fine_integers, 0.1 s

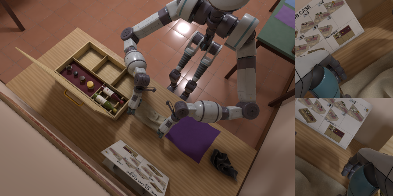R 757 -106 890, -1 7 -100, 100 7 0, 52, tips 22 23 153, 30 94 154, 6 96 154. L 756 140 858, 1 0 -100, -100 1 -1, 41, tips 21 -27 153, 30 -89 155, 6 -89 154. Base. Camera 1156 166 2197, -36 -18 -91, -59 80 8
75673,-10555,89005,-21037,-22600,-716,5200,2174,2293,15290,2962,9445,15430,597,9621,15427,75562,13951,85809,-22100,22270,-48,4091,2090,-2746,15294,2959,-8869,15459,590,-8885,15448,0,0,0

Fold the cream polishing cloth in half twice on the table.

77315,-10679,89133,-21233,-22302,-861,4546,2114,2459,15294,2962,8979,15429,597,9157,15427,75570,13949,85820,-22101,22274,-55,4117,2104,-2716,15297,2954,-8789,15454,594,-8869,15443,-3,-20,-1
